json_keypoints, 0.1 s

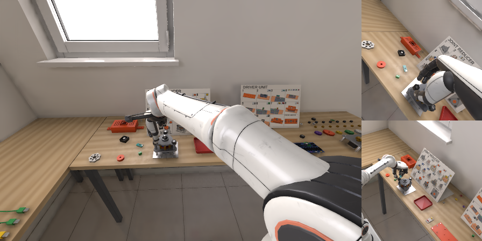R 554 259 139, 1 0 -100, 95 33 1, 34, tips 21 39 177, 33 94 178, 9 94 177, -14 57 94, -30 56 85. Base. Camera 29 153 586, 83 -4 -56, -5 -100 0
{"arm": {"points": [553.1, 259.1, 259.1, 528.8, 250.4, 138.9, 579.4, 267.9, 139.3], "thumb": [20.9, 39.0, 177.0], "index": [33.3, 93.8, 178.4], "middle": [8.7, 93.9, 177.4], "ring": [-13.6, 57.1, 93.6], "little": [-30.5, 56.0, 84.5]}, "base": [0.0, 0.0, 0.000]}

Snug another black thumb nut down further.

{"arm": {"points": [552.3, 258.1, 256.5, 528.0, 250.0, 136.3, 578.4, 267.8, 136.8], "thumb": [20.8, 39.1, 177.0], "middle": [8.7, 94.4, 177.4], "ring": [-13.7, 57.4, 92.9], "little": [-30.4, 56.0, 83.9]}}
